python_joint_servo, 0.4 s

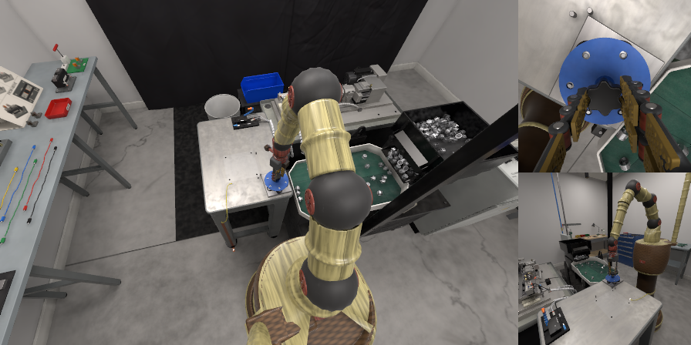R joints 12 32 32 95 0 21 139, 552 -104 93, 0 0 -100, 49 -87 0, 38. Torso joints 411. Base. Camera 45 169 1038, 50 -17 -85, -32 -95 0
arm.servo_j([0.202, 0.560, 0.551, 1.662, 0.008, 0.360, 2.420])
arm.gripper.move(0.038)
torso.move(0.411)
base.move(0.000, 0.000, 0.000)

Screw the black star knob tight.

arm.servo_j([0.202, 0.561, 0.551, 1.662, 0.008, 0.362, 2.431])
arm.gripper.move(0.054)
